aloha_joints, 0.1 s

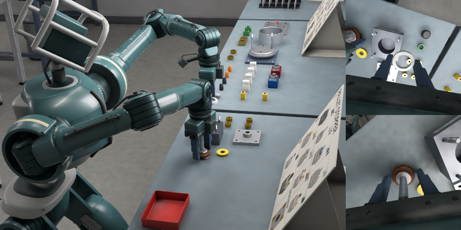R joints 111 -11 -108 76 -63 75 -82, 401 134 22, 0 0 -100, 30 95 0, 58. L joints -44 118 60 112 113 -93 47, 394 298 121, 0 0 -100, -5 100 0, 46. Torso joints 281. Base. Camera 798 -1342 943, -28 84 -46, 96 28 -7
[-0.770, 2.055, 1.044, 1.947, 1.968, -1.631, 0.824, 0.42, 1.941, -0.194, -1.888, 1.322, -1.107, 1.309, -1.438, 0.53, 0.281, 0.000, 0.000, 0.000]

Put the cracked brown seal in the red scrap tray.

[-0.770, 2.055, 1.044, 1.947, 1.968, -1.632, 0.824, 0.33, 1.942, -0.194, -1.887, 1.322, -1.107, 1.309, -1.439, 0.16, 0.281, 0.000, 0.000, 0.000]
